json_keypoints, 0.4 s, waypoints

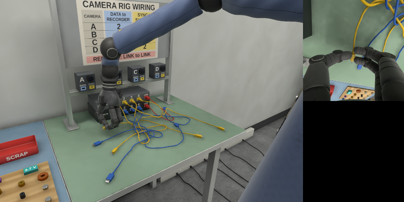R 846 73 836, -8 14 -99, -94 -35 3, 3, tips 0 -15 159, 15 9 159, -15 12 160. Base. Camera 63 336 1296, 78 -50 -38, -53 -85 2
{"arm": {"points": [856.3, 56.9, 954.3, 857.4, 77.3, 835.5, 835.4, 69.2, 836.2], "thumb": [0.0, -15.2, 158.6], "index": [15.2, 9.4, 159.1], "middle": [-15.2, 11.9, 160.4]}, "base": [0.0, 0.0, 0.000]}

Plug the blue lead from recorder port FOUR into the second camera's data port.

{"arm": {"points": [859.3, 83.2, 953.1, 860.1, 103.3, 834.4, 840.7, 98.2, 835.1], "thumb": [0.0, 0.5, 148.4], "index": [15.2, -1.0, 153.4], "middle": [-15.2, -1.4, 153.0]}}
